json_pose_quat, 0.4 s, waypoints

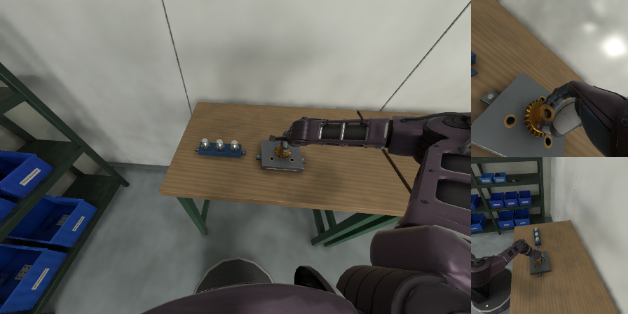R 528 -268 72, 0 0 -100, 94 -34 0, 25, tips 13 20 104, 20 57 105, 6 57 105, -9 36 47, -18 35 43. Base. Head -8 51. Camera 126 -13 552, 62 -9 -78, -14 -99 0
{"arm": {"position": [0.528, -0.268, 0.072], "rotation": [0.001, -0.818, -0.575, -0.001], "gripper": 0.025, "thumb": [0.013, 0.020, 0.104], "index": [0.020, 0.057, 0.105], "middle": [0.006, 0.057, 0.105], "ring": [-0.009, 0.036, 0.047], "little": [-0.018, 0.035, 0.043]}, "base": [0.000, 0.000, 0.000], "head": [-0.138, 0.890]}

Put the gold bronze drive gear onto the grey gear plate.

{"arm": {"position": [0.528, -0.269, 0.064], "rotation": [0.000, -0.818, -0.575, -0.001], "gripper": 0.010, "thumb": [0.014, 0.042, 0.097], "index": [0.018, 0.046, 0.102], "middle": [0.005, 0.048, 0.101]}}
